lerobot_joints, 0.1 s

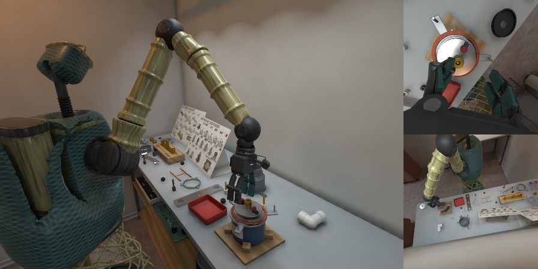R joints 150 9 -78 129 25 -43 6, 193 -671 198, -19 4 -98, -95 23 19, 74. Torso joints 531. Base. Camera -473 -921 667, 82 48 -32, 49 -87 -7
{"j1.pos": 150.4, "j2.pos": 9.4, "j3.pos": -77.7, "j4.pos": 128.7, "j5.pos": 24.9, "j6.pos": -43.4, "j7.pos": 6.5, "grip.pos": 66, "t1.pos": 530.6, "forward.pos": 0.0, "left.pos": 0.0, "turn_left.pos": 0.0}

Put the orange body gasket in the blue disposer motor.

{"j1.pos": 155.8, "j2.pos": 9.4, "j3.pos": -76.5, "j4.pos": 130.0, "j5.pos": 28.0, "j6.pos": -40.5, "j7.pos": 5.0, "grip.pos": 67, "t1.pos": 530.5, "forward.pos": 0.0, "left.pos": 0.0, "turn_left.pos": 0.0}
